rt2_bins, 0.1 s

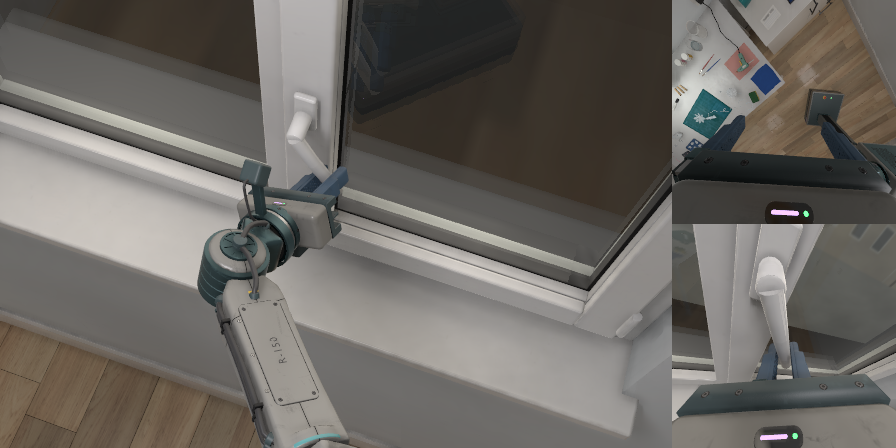R 595 -787 1384, 45 -79 -42, -66 -61 44, 17. L 427 617 1609, 1 0 -100, 0 -100 0, 110. Camera 139 -539 2442, 34 -20 -92, -44 -90 3

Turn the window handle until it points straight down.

0 130 131 127 136 120 128 255 128 128 128 128 128 128 0
